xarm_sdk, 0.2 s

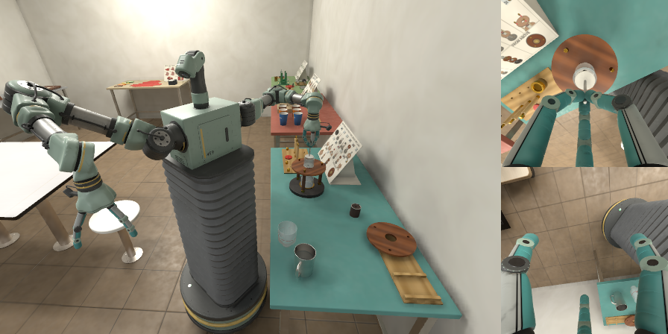R 172 -470 376, 0 0 -100, 0 100 0, 142, tips 0 -82 147, 71 41 147, -71 41 147. L 212 543 293, 0 0 -100, 64 -77 0, 1, tips 0 9 145, 7 -4 146, -7 -4 145. Base. Camera 841 -529 867, -62 60 -50, 71 70 -4
right.set_servo_cartesian([172.1, -470.1, 376.0, -179.9, -0.1, 180.0])
right.set_gripper_position(850)
right.move_thumb(0.0, -81.8, 146.7)
right.move_index(70.7, 40.8, 146.7)
right.move_middle(-70.7, 40.8, 146.7)
left.set_servo_cartesian([212.1, 542.9, 292.9, -179.8, -0.3, 39.6])
left.set_gripper_position(6)
left.move_thumb(0.0, 9.3, 145.3)
left.move_index(6.7, -3.8, 145.6)
left.move_middle(-7.4, -4.3, 145.3)
base.move(0.0, 0.0, 0.0)

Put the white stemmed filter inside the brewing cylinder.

left.set_servo_cartesian([213.0, 543.3, 287.8, -179.8, -0.5, 39.6])
left.set_gripper_position(0)
left.move_thumb(0.0, 2.0, 141.5)
left.move_index(-2.5, 1.6, 140.2)
left.move_middle(1.9, 1.6, 139.5)
